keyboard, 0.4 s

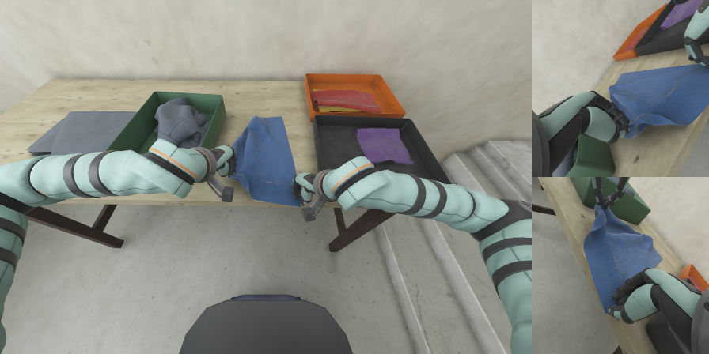R 91 425 221, -4 99 -10, -38 8 92, 8, tips 13 29 104, 18 50 105, 3 49 105. L -92 368 269, 4 99 14, -27 15 -95, 0, tips 13 -35 103, 17 -47 105, 3 -47 104. Base. Head 0 40. Camera 1239, 0 82 57, 100 0 0

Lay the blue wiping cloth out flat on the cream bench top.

R> f1 index 1 0 -1 middle -1 0 1 L> f1
